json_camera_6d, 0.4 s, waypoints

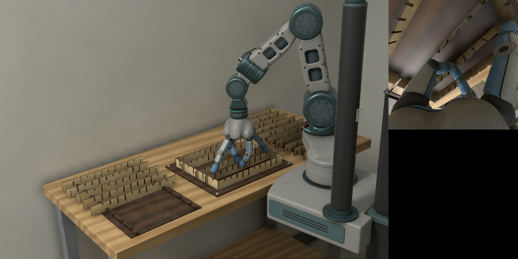R 156 107 1707, 7 94 34, 60 23 -77, 0, tips 0 -8 156, 117 0 144, 0 7 157, -115 0 145. Base. Camera 776, -4 -93 -37
{"arm": {"position": [0.156, 0.107, 1.707], "rotation": [0.797, -0.257, 0.547, 0.600, 0.230, -0.766], "gripper": 0.000, "thumb": [0.000, -0.008, 0.156], "index": [0.117, 0.000, 0.144], "middle": [0.000, 0.007, 0.157], "ring": [-0.115, 0.000, 0.145]}, "base": [0.000, 0.000, 0.000]}

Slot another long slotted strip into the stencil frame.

{"arm": {"position": [0.156, 0.111, 1.709], "rotation": [0.797, -0.257, 0.546, 0.600, 0.231, -0.766], "gripper": 0.000, "thumb": [0.000, 0.018, 0.137], "index": [0.110, 0.000, 0.149], "middle": [0.000, -0.035, 0.118], "ring": [-0.107, 0.000, 0.151]}, "base": [0.000, 0.000, 0.001]}
